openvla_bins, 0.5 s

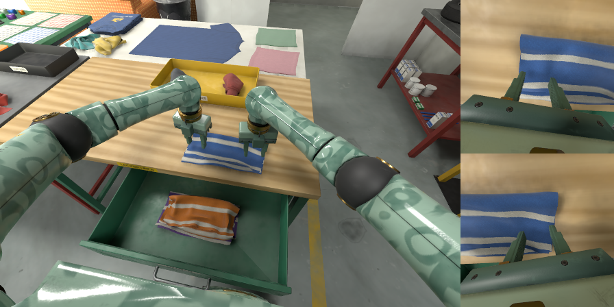R 82 -3 665, 0 62 79, 100 2 -2, 46. L -118 -39 691, 0 62 79, 94 28 -21, 46. Base. Head 10 52. Camera 1406, 0 -62 -79

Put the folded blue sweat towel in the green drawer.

128 136 138 128 128 128 107 128 137 139 128 128 128 107 128 128 128 128 128
